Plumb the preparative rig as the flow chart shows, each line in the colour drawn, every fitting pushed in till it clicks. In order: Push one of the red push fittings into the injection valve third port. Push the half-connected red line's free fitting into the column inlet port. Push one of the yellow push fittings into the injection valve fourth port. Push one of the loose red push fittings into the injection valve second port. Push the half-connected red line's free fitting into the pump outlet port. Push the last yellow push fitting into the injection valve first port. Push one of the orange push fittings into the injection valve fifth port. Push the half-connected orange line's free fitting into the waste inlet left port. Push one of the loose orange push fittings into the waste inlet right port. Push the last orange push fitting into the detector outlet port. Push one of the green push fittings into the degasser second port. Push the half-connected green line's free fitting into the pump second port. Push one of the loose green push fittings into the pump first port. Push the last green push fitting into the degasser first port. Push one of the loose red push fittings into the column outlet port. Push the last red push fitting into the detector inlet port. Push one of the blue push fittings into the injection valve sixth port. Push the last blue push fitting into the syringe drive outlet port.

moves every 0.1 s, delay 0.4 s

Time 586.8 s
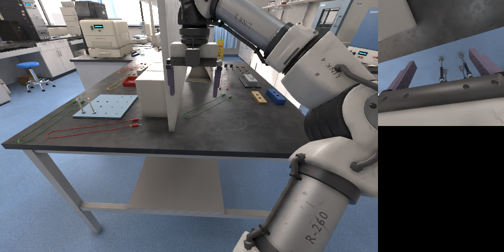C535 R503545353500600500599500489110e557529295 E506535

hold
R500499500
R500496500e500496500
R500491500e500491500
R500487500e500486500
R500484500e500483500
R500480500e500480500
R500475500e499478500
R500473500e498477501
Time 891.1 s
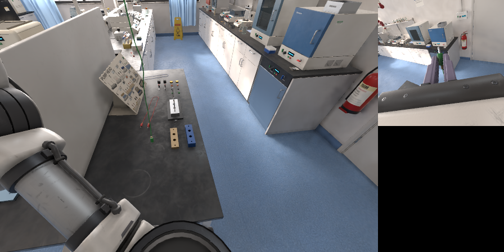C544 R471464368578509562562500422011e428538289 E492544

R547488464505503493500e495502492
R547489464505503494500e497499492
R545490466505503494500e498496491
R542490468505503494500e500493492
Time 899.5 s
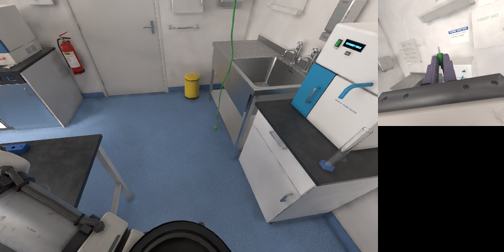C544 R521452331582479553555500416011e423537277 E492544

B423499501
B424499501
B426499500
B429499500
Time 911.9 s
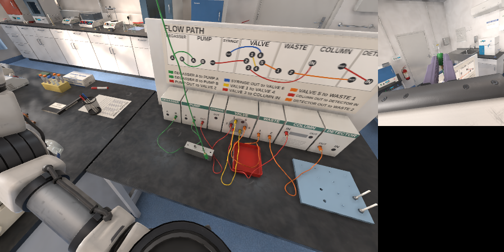C544 R473462357582480553555501416011e421557290 E492544

R468506518497496505500
R474505515497496504500
R475504514497497503500
R475506514497497503500
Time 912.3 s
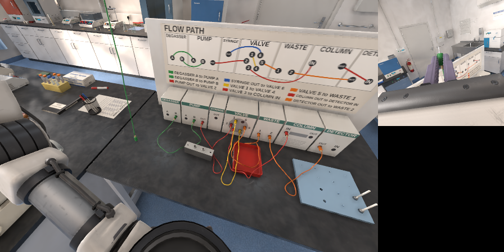C544 R453466367581489558558501419011e424551291 E492544

R475509514497497504500
R473513516496496505500
R472517516496496505500
R480528512496496505500
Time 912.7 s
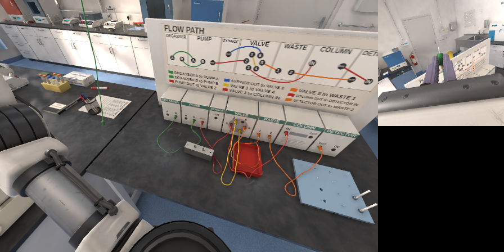C544 R443468373579495562562500421011e428543292 E492544

R490538506495496505500
R496538502496497504500e473537489
R499528500497498503500
R501518499498499502500
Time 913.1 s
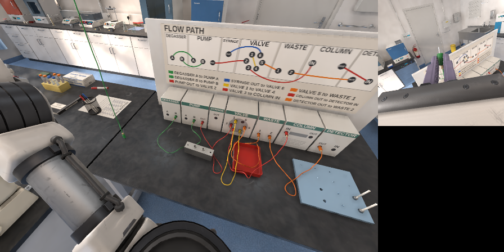C544 R433476379576504565565501424011e432537293 E492544

R501511500498499502500
R499508500
R499507500
R499507500
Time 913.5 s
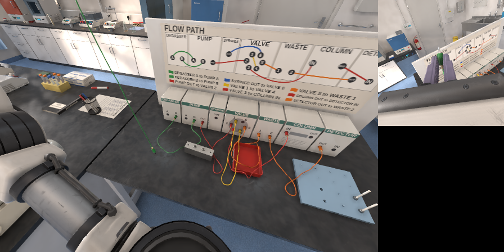C544 R432488380573510568568500427011e424549290 E492544

R500508500499499501500
R500508500
R500508500499499501500
R500507500
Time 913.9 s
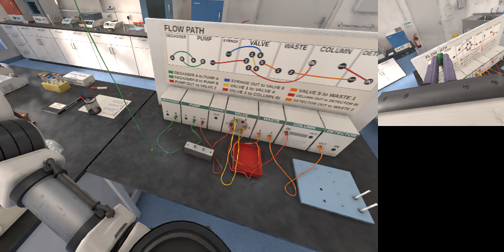C544 R431491380572512568569500427011e422552289 E492544

R500507500499500501500
R500509500499500501500
R500511500499499501500
R502519501498498502500
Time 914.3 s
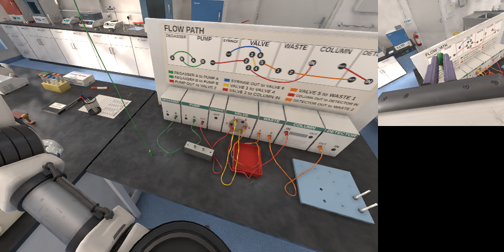C544 R431494380571514569570500428011e421554288 E492544

R506526503497498503500e491516491
R515535509495497505500e492521493
R524540514494496506500e493522494
R531543519494495506500e495522498
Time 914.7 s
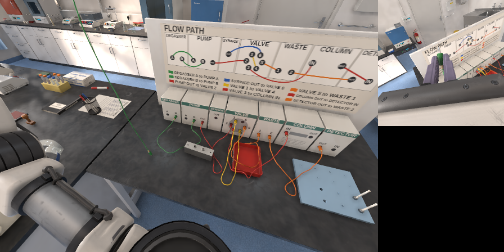C544 R432499380570516570571500429011e419558287 E492544

R533544520493495506500e497519499
R534544520493495506500e499516502
R535544520493495506500e499511500
R533546518493495506500e499511499
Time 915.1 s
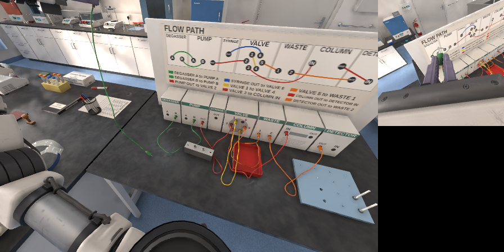C544 R440515385564527572575500433011e416567284 E492544

R530548515492495506500e499508499
R525552511492495505500e499510500
R522554508492495505500e498511497
R519556505492495505500
